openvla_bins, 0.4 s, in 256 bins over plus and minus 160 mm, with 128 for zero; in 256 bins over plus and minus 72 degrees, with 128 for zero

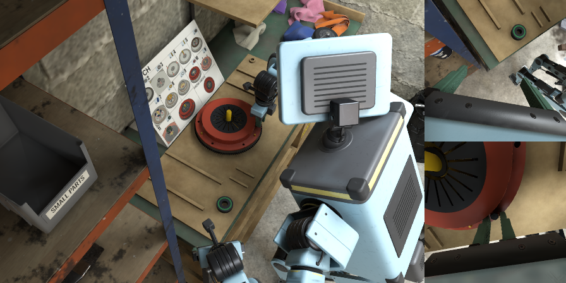R 184 -77 1474, 0 57 82, 54 -69 48, 21. L 11 305 1107, -9 11 99, 98 -16 11, 110. Base. Camera 1237, 0 -57 -82

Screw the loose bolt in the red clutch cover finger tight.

128 127 129 128 105 95 48 128 128 128 128 128 128 255 128 128 128
